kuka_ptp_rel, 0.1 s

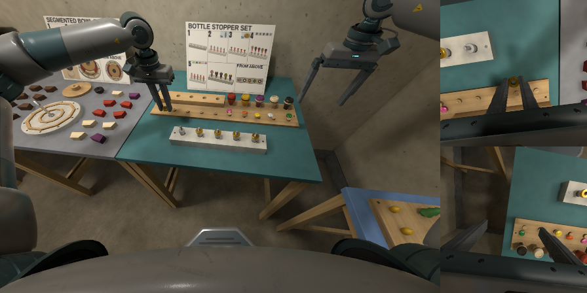R joints 111 57 -97 105 -76 97 -125, 567 -356 149, 0 1 -100, 13 99 1, 128. L joints 98 41 -91 100 -84 93 -129, 620 223 75, 1 0 -100, 13 99 0, 26. Torso joints 576. Base. Camera 129 -1 467, 59 0 -80, 0 -100 0

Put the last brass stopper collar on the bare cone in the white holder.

L: PTP_REL {A1 0.54, A2 -0.58, A3 0.57, A4 2.87, A5 0.90, A6 0.20, A7 3.54}
L: GRIP(0.0)
